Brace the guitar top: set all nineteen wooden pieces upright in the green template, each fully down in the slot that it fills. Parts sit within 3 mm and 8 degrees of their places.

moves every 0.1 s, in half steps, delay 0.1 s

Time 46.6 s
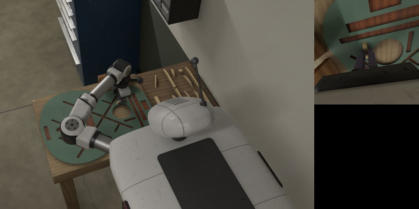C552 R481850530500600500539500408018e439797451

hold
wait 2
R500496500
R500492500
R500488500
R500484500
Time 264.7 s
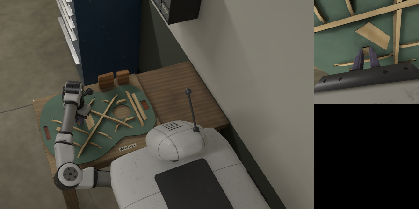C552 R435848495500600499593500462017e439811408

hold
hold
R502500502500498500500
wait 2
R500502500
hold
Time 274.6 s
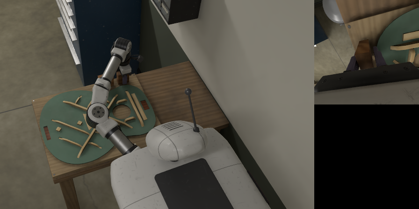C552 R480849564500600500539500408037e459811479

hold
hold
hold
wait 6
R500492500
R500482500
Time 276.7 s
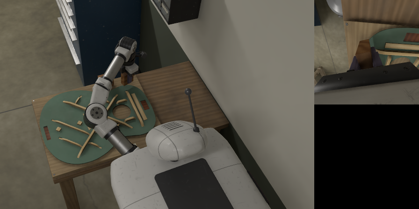C552 R488841554500600500572500431025e457803473

R523500471500464498500
R523500471500464500500
R523500473500464500500
R523500471500466500500
R521500471500466500500
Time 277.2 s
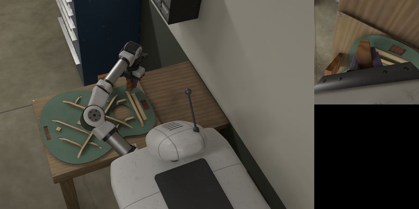C552 R494841547500600500590500455025e455800467

R521498471500464500500
R523498471498464500500e493500488
R523500471498464498500e488514493
R523500473500466498500e490506492
R523498473500466500500e497490486
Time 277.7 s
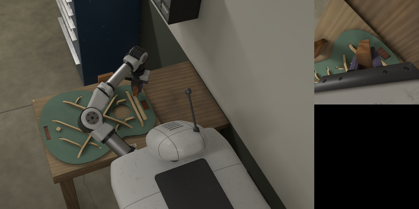C552 R500841539500600500600500490025e453799464

R523498471500464500500e501486484
R521502471500464500500e497498488
R521500473500466500500e492510496
R523500473498466500500e494504496
R519500475498470500500e498496492
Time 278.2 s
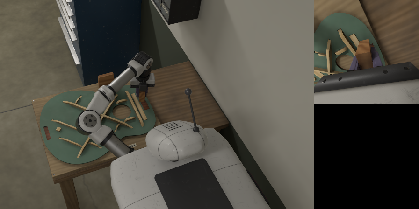C552 R506841531500600500597500523025e452799461

R517502479500474500500e496504494
R513510485500480500500e490522504
R509520488500486500500e490524506
R504522494
R502518496500498500500
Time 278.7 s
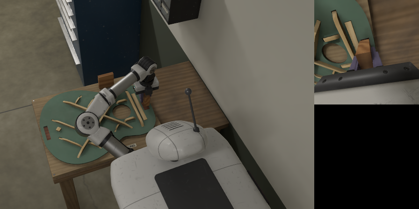C552 R509844527500600500592500539025e450802461

R500512498
R500508500
hold
R500504500
R500504500
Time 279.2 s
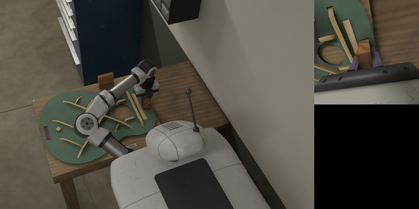C552 R509846527500600500592500539025e450803461

R500504500
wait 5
R500500500
hold
R500502500
hold
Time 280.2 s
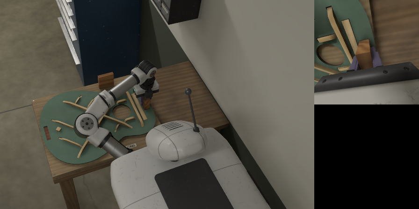C552 R509847527500600500592500539025e450803461

R500502500
R500502500
R500504500
hold
R500502500
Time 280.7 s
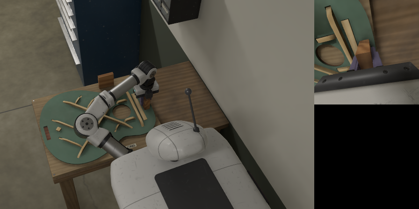C552 R509848527500600500592500539025e449804461

R500502500
hold
R500502500
hold
R500502500
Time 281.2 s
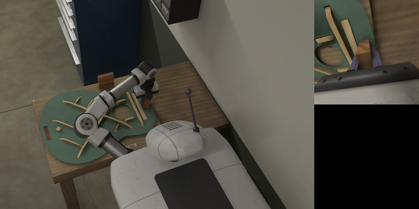C552 R509848527500600500592500539025e449804461

R500502500
R500504500
hold
R500500500
hold
hold
hold
hold
hold
R500500500500500500515
R500500500500500500510
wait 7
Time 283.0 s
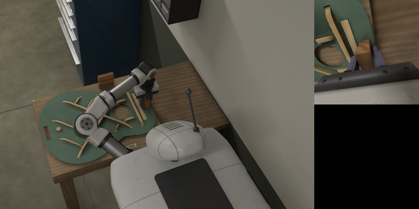C552 R509848527500600500592500539035e449804461

hold
R500492500
R500482500
R500468500
R500456500
R500444500
R498432500
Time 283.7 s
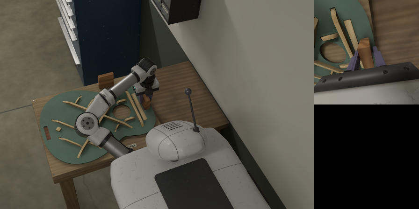C552 R509839527500600500592500539035e451800460

R492426504500506500500
R484430509500514500500
R471458517500524500500
R463486522500532500500
R461500524500536500500
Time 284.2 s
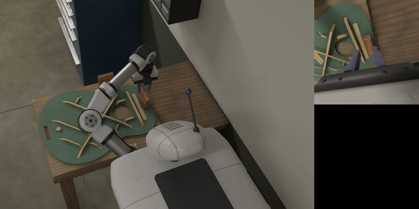C552 R505825530500600500596500526035e453797461

R461502522500536500500
R461500522500536502500
R461500522500536500500
R461502522500536500500
R459502522500536500500e500506504
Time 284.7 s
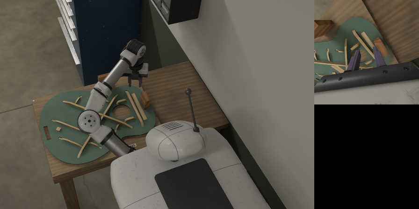C552 R494825536501600500600499492035e452802464

R459500522500536502500e502492498
R459498522500536502500e502494500
R461498522500536500500
R461502522500536500500
R459502522502536500500
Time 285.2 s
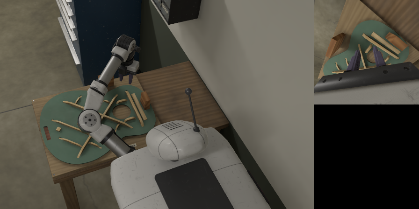C552 R482825542500600499590500456035e453802466

R461500520502536500500e504498504
R461500520500536500500e510486502
R461498522500536500500e510490506
R459500524500536500500
R459500522500536502500
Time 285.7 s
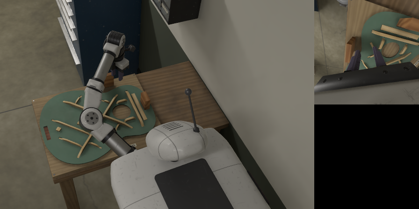C552 R471825548501600500570499429035e455802468

R461502522502536502500
R463500522502536500500
R465500521500532500500
R471502517500526500500
R480514511500520500500
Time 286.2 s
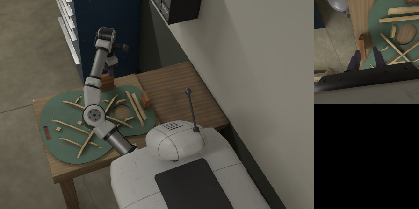C552 R462825554501600500546500411035e457803472

R486524507500512502500
R492522504500506502500
R498514502
R500508500
hold
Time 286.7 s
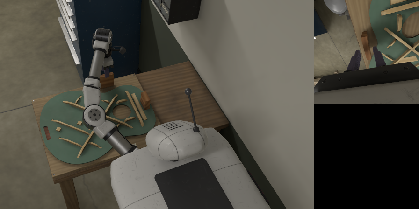C552 R460830555500600500540500408035e456805472

hold
hold
R500502500
R500506500
R500510500
R500510500
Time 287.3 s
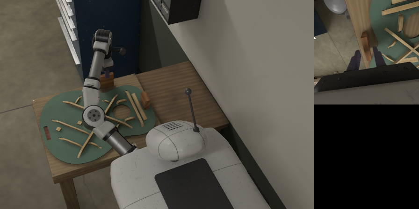C552 R460831555500600500540500408035e455806472

R500510500
R500510500
R500510500
R500512500
R500512500
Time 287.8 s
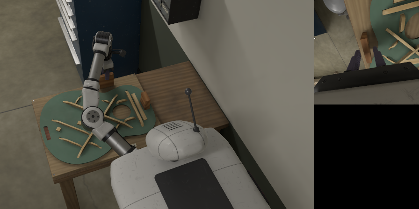C552 R460834555500600500540500408035e454807472

R500510500
R500510500
R500510500
R500510500e498494492
R500510500e498488490
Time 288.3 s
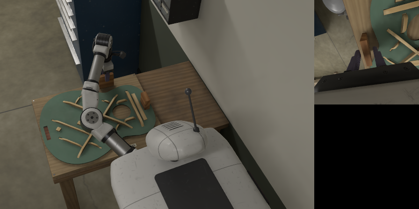C552 R460837555500600500540500408035e454808471

R500510500e498492492
R498512500
R500510500
R500510500
R500510500
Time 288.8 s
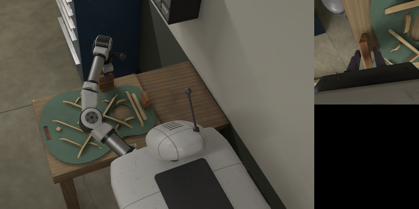C552 R460839555500600500540500408035e453808470

R500512500
R500512500
R500510500
R500510500
R500510500
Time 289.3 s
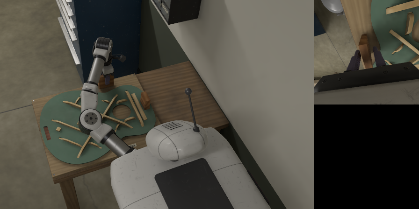C552 R460842555500600500540500408035e452809470

R500510500
R500510500
R500512500
R500512500
R500508500
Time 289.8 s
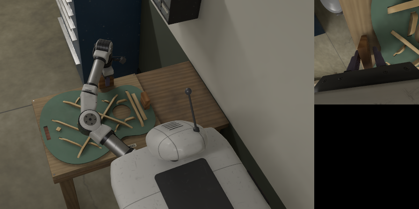C552 R460845555500600500540500408035e451810469

hold
hold
R500500500500500500465
hold
hold
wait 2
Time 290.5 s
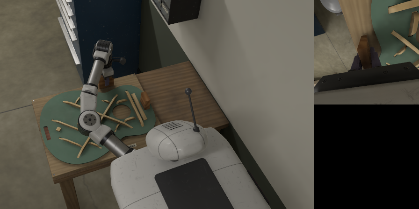C552 R460846555500600500540500408015e451811469

hold
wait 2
R500494500
R500484500
R500470500
R498460496500498500500
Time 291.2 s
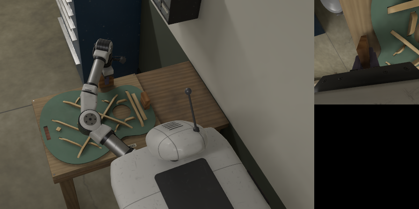C552 R460843555500600500540500408015e452809469

R487460483500490500500
R475466469500482500500
R464480456500474500500
R458492446500468500500
R453500440500464500500
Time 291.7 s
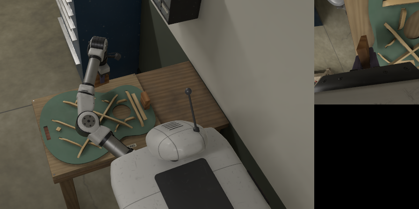C552 R453836546500600500557500418015e449805461

R453502438500464500500
R453500440500464500500
R453500440500464500500
R455500440500464498500
R455500440498464498500
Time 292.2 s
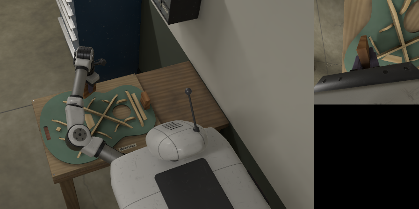C552 R439836528500600501583500444015e442805444

R453500440498464500500
R453500440500464500500
R453498440500464500500
R455500440498464500500
R455500440498464500500
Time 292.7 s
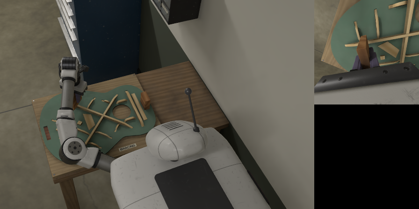C552 R426836512500600500597500475015e440804430

R453500440500464500500
R453500440500466500500
R453500440500466500500
R453498440498464502500
R453498440498464502500
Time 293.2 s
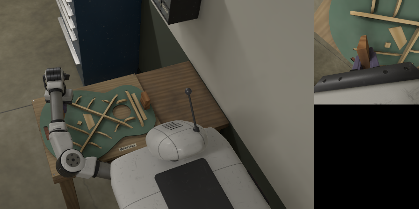C552 R413836496500600499600500508015e440804416

R455498440500464500500
R454500442500466500500
R458502448500470500500
R466506457500474500500
R477518469500482500500
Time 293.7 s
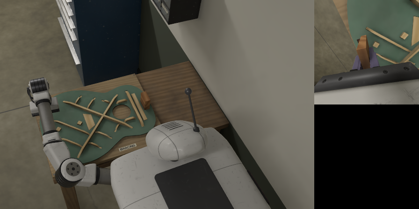C552 R403836484500600500594500534015e441804407

R487528481500490500500
R494528494500496500500
R498520498
R500512498
R500506498
